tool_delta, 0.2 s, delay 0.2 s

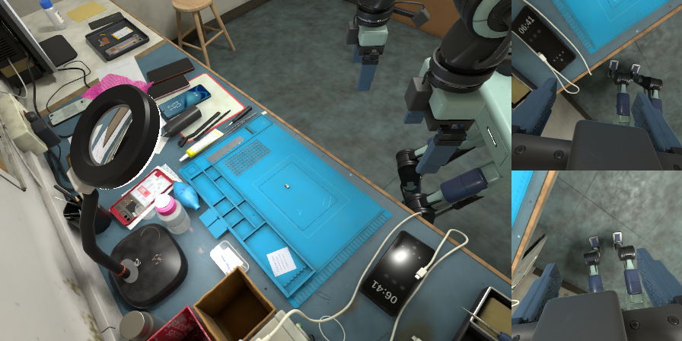R 200 458 590, 0 100 0, 10 0 100, 94. L 226 389 313, 0 100 0, 9 0 100, 94. Camera 627, -9 81 57, 99 11 0

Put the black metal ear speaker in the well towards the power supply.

R503500483 L502500483
